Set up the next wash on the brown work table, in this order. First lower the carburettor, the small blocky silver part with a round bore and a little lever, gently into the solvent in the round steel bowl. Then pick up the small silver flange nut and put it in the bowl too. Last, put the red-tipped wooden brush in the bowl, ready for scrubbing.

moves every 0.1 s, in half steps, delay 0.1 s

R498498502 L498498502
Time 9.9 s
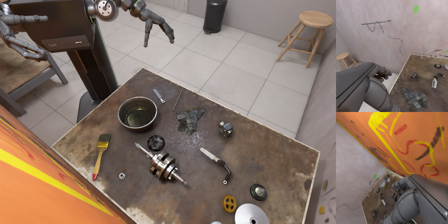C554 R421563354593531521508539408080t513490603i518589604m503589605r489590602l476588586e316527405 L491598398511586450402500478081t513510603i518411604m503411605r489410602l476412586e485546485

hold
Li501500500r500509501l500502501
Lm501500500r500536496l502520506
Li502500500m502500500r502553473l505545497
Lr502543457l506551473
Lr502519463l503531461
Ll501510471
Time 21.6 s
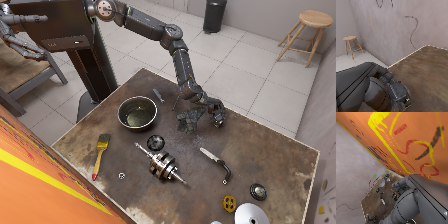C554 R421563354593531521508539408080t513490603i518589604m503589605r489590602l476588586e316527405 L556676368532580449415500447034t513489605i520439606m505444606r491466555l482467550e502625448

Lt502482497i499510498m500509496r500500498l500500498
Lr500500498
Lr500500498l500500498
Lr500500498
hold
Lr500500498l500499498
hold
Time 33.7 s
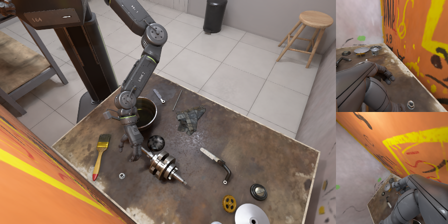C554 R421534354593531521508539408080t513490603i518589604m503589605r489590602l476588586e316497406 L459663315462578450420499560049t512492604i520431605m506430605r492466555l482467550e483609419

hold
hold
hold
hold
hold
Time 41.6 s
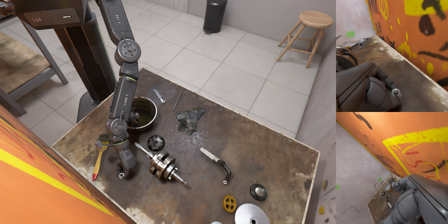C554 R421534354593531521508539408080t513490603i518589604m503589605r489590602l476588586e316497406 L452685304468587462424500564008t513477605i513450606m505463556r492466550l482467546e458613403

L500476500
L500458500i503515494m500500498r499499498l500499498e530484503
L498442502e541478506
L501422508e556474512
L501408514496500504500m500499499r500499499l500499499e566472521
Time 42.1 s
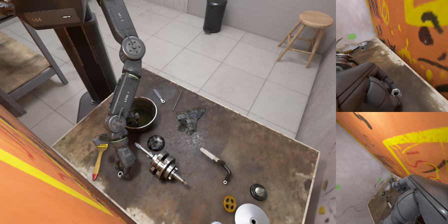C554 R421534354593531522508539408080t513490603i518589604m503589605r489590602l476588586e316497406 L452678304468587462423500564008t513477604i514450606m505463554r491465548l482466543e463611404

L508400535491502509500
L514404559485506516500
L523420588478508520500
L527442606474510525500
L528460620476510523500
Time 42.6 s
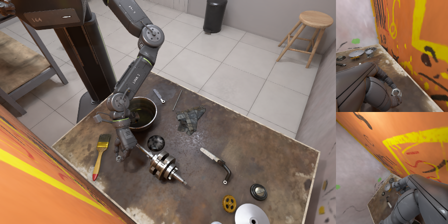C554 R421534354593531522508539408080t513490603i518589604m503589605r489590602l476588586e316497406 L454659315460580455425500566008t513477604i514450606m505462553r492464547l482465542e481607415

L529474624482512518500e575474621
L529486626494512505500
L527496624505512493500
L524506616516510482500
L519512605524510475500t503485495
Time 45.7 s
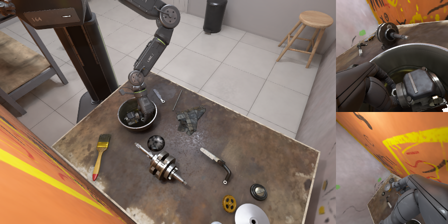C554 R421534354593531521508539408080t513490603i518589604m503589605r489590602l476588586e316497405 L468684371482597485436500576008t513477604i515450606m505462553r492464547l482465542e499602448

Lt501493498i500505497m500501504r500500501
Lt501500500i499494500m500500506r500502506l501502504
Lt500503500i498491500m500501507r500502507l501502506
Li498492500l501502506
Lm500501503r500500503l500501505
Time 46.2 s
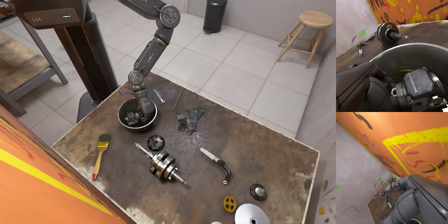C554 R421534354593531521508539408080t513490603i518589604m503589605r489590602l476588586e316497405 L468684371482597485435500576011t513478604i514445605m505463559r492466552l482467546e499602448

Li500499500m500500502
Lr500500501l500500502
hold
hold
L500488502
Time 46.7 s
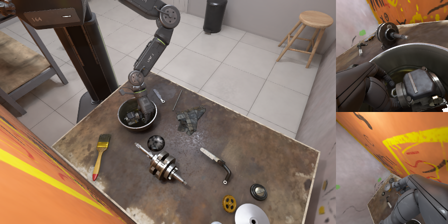C554 R421534354593531521508539408080t513490603i518589604m503589605r489590602l476588586e316497405 L468684371482597485435500576015t512480604i513441605m505464562r492466555l482468552e499602448

L500474502
L498454502
L498438500l500500499
L496416498498500500500
L492402497496498502500
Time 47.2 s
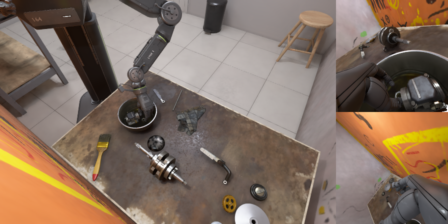C554 R421534354593531522508539408080t513490603i518589604m503589605r489590602l476588586e316497405 L468678371482597484435500576015t512480604i513441605m505464562r492466556l482468551e500599449

L481398490489492509500e519456506
L468406481482484516500
L457430474476480523500
L451454469472476525500
L448474467470476525500
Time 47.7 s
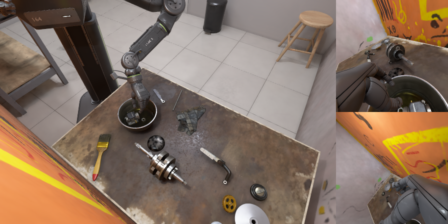C554 R421534354593531521508539408080t513490603i518589604m503589605r489590602l476588586e316497405 L463658368476594474430502571015t512480604i513441605m505464562r492466555l482468551e504592450

L444484467470474525500
L440492464470474523500
L434496460472470521500
L423502452476466517500e438586446
L416506446481464514500e419592434
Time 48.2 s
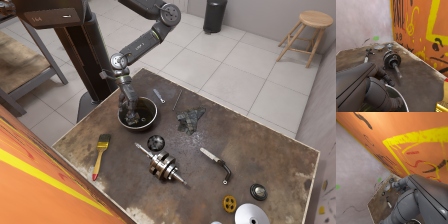C554 R421534354593531521508539408080t513490603i518589604m503589605r489590602l476588586e316497405 L451654360468580450417502556015t512480604i513441605m505464562r492466555l482468551e498603446

L416508446489468509500e404598443
L425510451494474505500e361632496
L440514462500478500500e330642531
L453520469504476498500e317624539
L456536464506474497500e318588512
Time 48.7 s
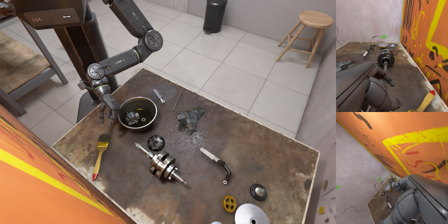C554 R421534354593531522508539408080t513490603i518589604m503589605r489590602l476588586e316497405 L435656347475574437407499536015t512480604i513441605m505464562r492466555l482468551e474627440

L451552453508472497500e329554481
L455562452508476497500
L468560459506482495500
L485542475
L495522488500496498500
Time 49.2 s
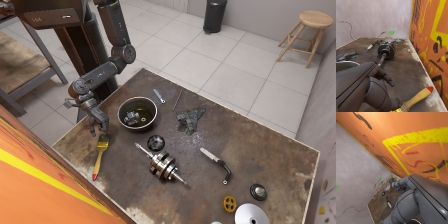C554 R421534354593531521508539408080t513490603i518589604m503589605r489590602l476588586e316497405 L426666338487577438402499519015t512480604i513441605m505464562r492466555l482468551e442639438

hold
hold
hold
L499518490504496500500t500502500i500498500
L500538478510490499500t500505500i500495500
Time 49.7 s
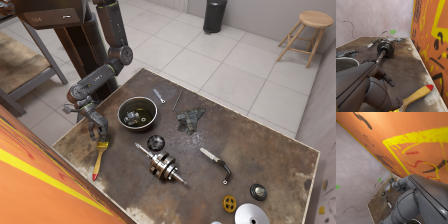C554 R421534354593531521508539408080t513490603i518589604m503589605r489590602l476588586e316497406 L425669337489577438401500517016t512480604i513441605m505464562r492466555l482468551e440639436

L497556466514484499500
L496560462516482498500
L495554466514484499500
L495544474510488499500e474474444
L498530482508492499500e489476453
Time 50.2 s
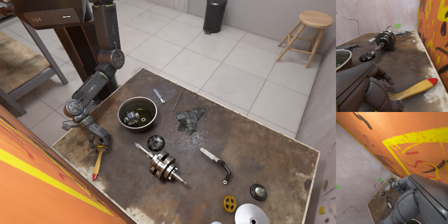C554 R421534354593531521508539408080t513490603i518589604m503589605r489590602l476588586e316497406 L425681329497583445400500506023t512485604i513436605m505464562r492466555l482468551e432636426

L499520488506494499500e496480462
L499512494e498486476
hold
hold
hold
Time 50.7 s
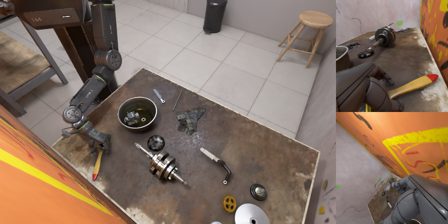C554 R421534354593531521508539408080t513490603i518589604m503589605r489590602l476588586e316497406 L425685327499585447400500502023t513485604i513436605m505464562r492466555l482468551e430632419

hold
Lt500495500i500505500
hold
Li500505500
Lt500496500i500505500
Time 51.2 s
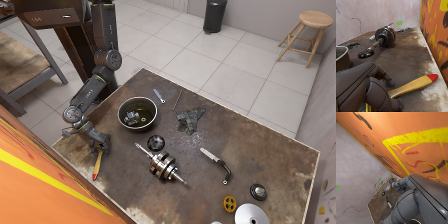C554 R421534354593531521508539408080t513490603i518589604m503589605r489590602l476588586e316497405 L425685327499585447400500502017t513481604i513440606m505464562r492466555l482468551e431632419

Li500506500
Lt500497500i500506500
Lt499497500i500506499
Lt499496500i500507499
Lt499496500i500506500
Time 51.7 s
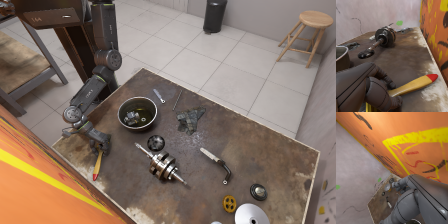C554 R421534354593531521508539408080t513490603i518589604m503589605r489590602l476588586e316497405 L425685327499585447400500502010t513478604i513447605m505464562r492466555l482468551e431632419

Lt499496500
Lt500495499i501504499l500500499
Lt501483494i503516493m500500498r500500498l500500498
Lt502473488i505526486m500500497l501500498
Lt503470486i506528484r500500497l501500498
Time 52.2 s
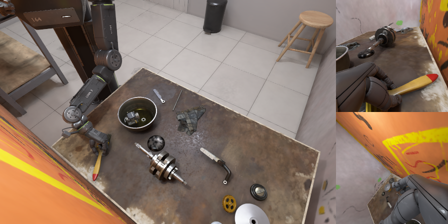C554 R421534354593531521508539408080t513490603i518589604m503589605r489590602l476588586e316497405 L425685327499585447400500502005t514475604i514451605m505463561r492466554l482468549e431632419

Lt502477491i504521490m500500497l501500498
Lt500487496i502513495r500500498l501500498
Lt500488496i502512495m500500497r500500498l500500498
Lr500500498l500500498
L500494502498500500500m500500497r500500498l500500498
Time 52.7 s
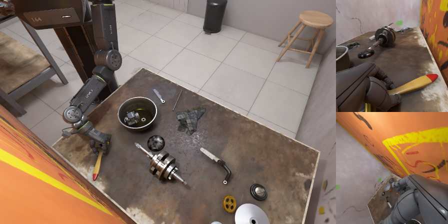C554 R421534354593531521508539408080t513490603i518589604m503589605r489590602l476588586e316497405 L425685327499585447400500502005t513475604i513451605m506463557r492466551l483468546e431632419

L502484502496500500500
L502468504492500501500t501487496m500500498r500499498l500499498
L502452504490502501500
L503436506484502500500m500499498
L505420508480504500500t502484495i503516494r500499499l500499499
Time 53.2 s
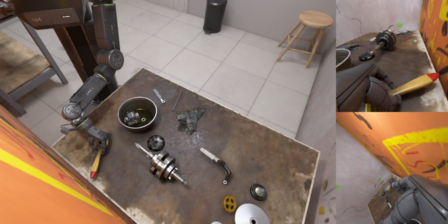C554 R421534354593531522508539408080t513490603i518589604m503589605r489590602l476588586e316497405 L425680328498583444400500503005t513475604i513451605m506463554r492466548l482467544e432633421

L512406515476502500500t502481493i503518492e516520543
L525396526474502501500t502478492i504521490e512524555
L540394538472498501500t503475490i501524487r499499499l500499500e509526567
L555402549472496499500t507474488i499526484e502526578
L570416559474492499500t509472487i503527484e491524585
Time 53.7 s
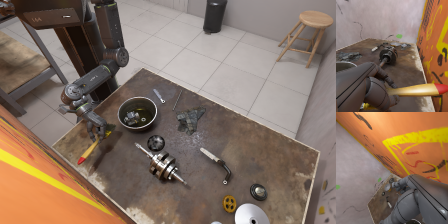C554 R421534354593531522508539408080t513490603i518589604m503589605r489590602l476588586e316497405 L430659332497571430400499504004t509473604i515452605m506462553r492465547l482465543e436638431

L583432568476488498500e499520587
L590450573478482498500e514514581
L594466577480478498500e530508575
L598482576482476498500e534504573
L598496576486474497500e533500571
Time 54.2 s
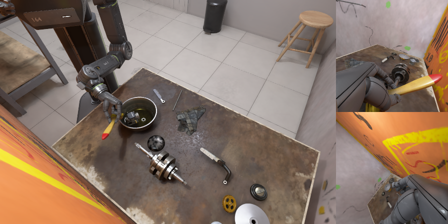C554 R421534354593531522508539408080t513490603i518589604m503589605r489590602l476588586e316497405 L448646346504559419400499494005t513474604i514452605m506462553r491464547l482465543e438642449

L596506573488474497500e529496565
L589514565490476497500e526494558
L580520554492480497500e521494548
L565524544496484498500e508496539
L547520529498488498500t505474488i504523488e497498526
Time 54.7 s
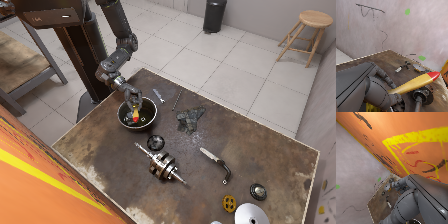C554 R421534354593531522508539408080t513490603i518589604m503589605r489590602l476588586e316497405 L468648360519552417403500478005t514474604i514452605m506462553r491464547l482465543e445641463

L524512518t504482493i502516493m500500499r500499499l500500499
Lt503487496i501511496
Li502511496
L500498502t500488496
Lt499487496m500500501
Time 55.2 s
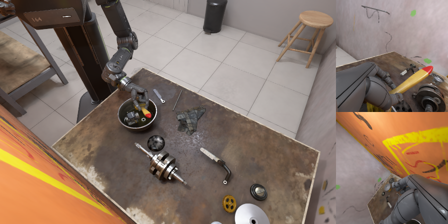C554 R421534354593531521508539408080t513490603i518589604m503589605r489590602l476588586e316497405 L473650363522552417403500474005t517474604i513451605m506462552r491463546l481465542e445641467

L502506504504498498500
L505522510514494495500
L505542512519492492500
L505556512517492492500
L503566510514494495500
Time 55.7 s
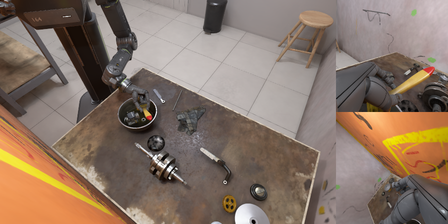C554 R421534354593531521508539408080t513490603i518589604m503589605r489590602l476588586e316497405 L474655364527557422404505471005t516474604i513451605m506462553r491463546l481465542e444641466

L501570506t499486495i502514494l500500501
L500566504t499487496i502512495e500500496
L498556502t500484495i503515494
L500544502t501481493i504518492
L498530502t501478492i504521490
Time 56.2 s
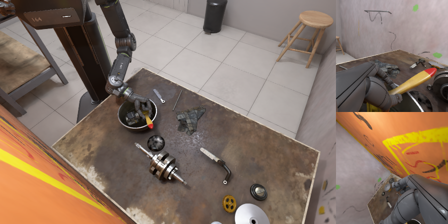C554 R421534354593531521508539408080t513490603i518589604m503589605r489590602l476588586e316497405 L474669365530559425405508469005t515474604i514451605m506462553r491463546l481465543e442641465

L498520502t500486495i503514494m500500499l501500500
L498514502t499488496i502512495
L500514502t499484494i502515494
Lt500479493i503517493
Lt500476490i504519491m500500501
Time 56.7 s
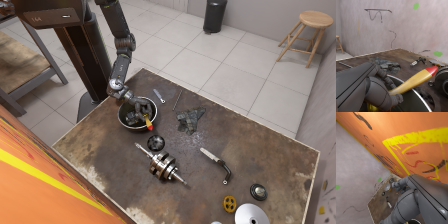C554 R421534354593531521508539408080t513490603i518589604m503589605r489590602l476588586e316497405 L474673365530559425405508469006t516476604i513452604m506462552r491463546l482465543e442641465

L500506502t500473488i505522489
Lt500470487i505524487
Lt500469486i506525486
L500504502t499484495i502514495
L500502502t500500499i500500501
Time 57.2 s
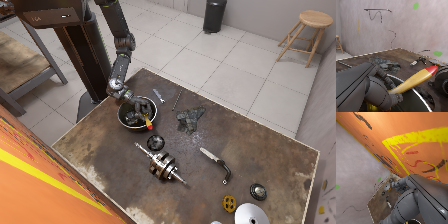C554 R421534354593531521508539408080t513490603i518589604m503589605r489590602l476588586e316497405 L474673365530559425405508469006t516475604i514452604m506462553r491463546l482465543e442641465

Lt500501500i500499500
L500498500t500501500i500499500
L500490500t500501500i500499499
L500480502t500502500i500498500
L498468502t500504500i500496500
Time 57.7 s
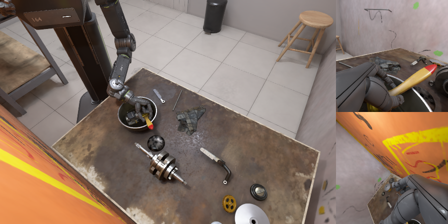C554 R421534354593531522508539408080t513490603i518589604m503589605r489590602l476588586e316497405 L474673365529560425405508469010t517478604i513450604m506462553r491463546l482465543e442641465

L498454502t500503500i500497500
L498438504498502502500t498501500i499496500m500500502r500500501l500501501e509498509
L499426510494504505500t497499500i499496500m500500505r500502505l500502504e514496517
L498424516493506509500i499496501r500502506l500501503e517494524
L496430521491508511500t498499500m499500504r500501503l501502503e515494527
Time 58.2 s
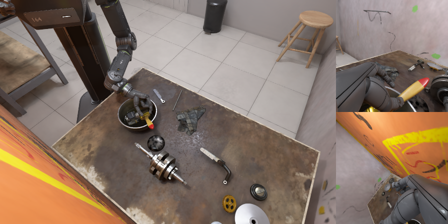C554 R421534354593531522508539408080t513490603i518589604m503589605r489590602l476588586e316497405 L474659366526559424404505471015t514480604i512443605m506462557r491465551l481467546e444641468

L496446517493508509500m499502504r500500502l501501504
L497470510t499500500m500501503r500500502
L498488504498502502500m500501503
Lr500500502
Lm500499502
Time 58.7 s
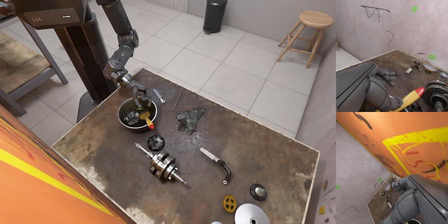C554 R421534354593531521508539408080t513490603i518589604m503589605r489590602l476588586e316497405 L473653368521558421403500474015t513480604i512441606m505464561r491465554l482468550e445640471

Lm500499501
L507492507500502500500t500505500i500495500r500501501
L520478516500506500500t500511500i500489500e498496518
L537462528500512500500t500515500i500485500e512490535
L550446537498516500500t500513500i500487500e535480549
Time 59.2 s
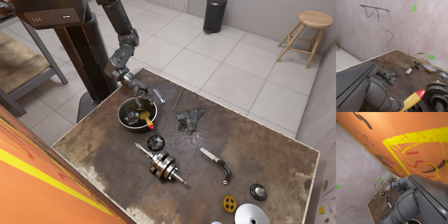C554 R421534354593531522508539408080t513490603i518589604m503589605r489590602l476588586e316497405 L476650370518558421403499477030t513490604i512431606m505463562r491466555l482468550e446639474

L563436546498520498500e569464561
L572426551500524498500e591448569
L574422555500526498500e598434575
L570424551500524500500e592426573
L559432544498522500500e577426565
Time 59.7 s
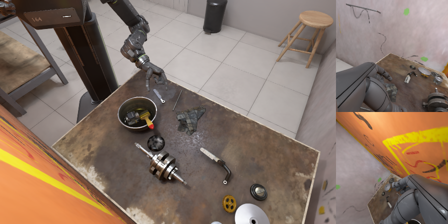C554 R421534354593531522508539408080t513490603i518589604m503589605r489590602l476588586e316497405 L489637380506558418400500493042t513498604i512424606m505463562r491466555l482468550e459631486

L548442535498518498500e560432552
L533458527500512498500e538450538
L518476514500506498500
hold
L500496502
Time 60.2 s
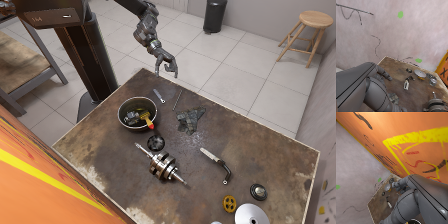C554 R421534354593531522508539408080t513490603i518589604m503589605r489590602l476588586e316497405 L497627386497557418400500503042t513498604i512424606m505463562r491466555l482468550e472618496

hold
hold
hold
hold
hold
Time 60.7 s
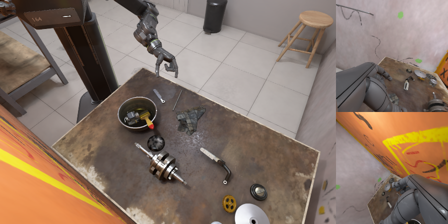C554 R421534354593531521508539408080t513490603i518589604m503589605r489590602l476588586e316497405 L498627386497557418400500503042t513498604i512424606m505463562r491466555l482468550e471618496

hold
hold
hold
hold
hold
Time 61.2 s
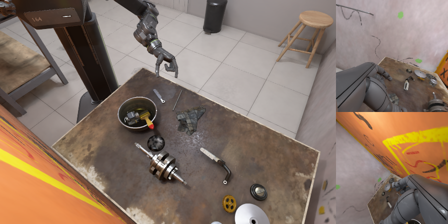C554 R421534354593531521508539408080t513490603i518589604m503589605r489590602l476588586e316497405 L498627386498557418400500503042t513498604i512424606m505463562r491466555l482468550e471618496

hold
hold
hold
hold
hold
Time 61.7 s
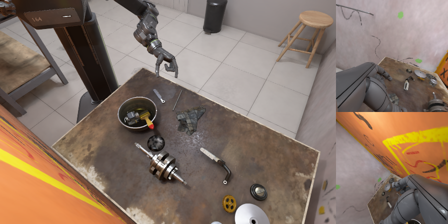C554 R421534354593531521508539408080t513490603i518589604m503589605r489590602l476588586e316497405 L498627386498557418400500503042t513498604i512424606m505463562r491466555l482468550e471618496

done
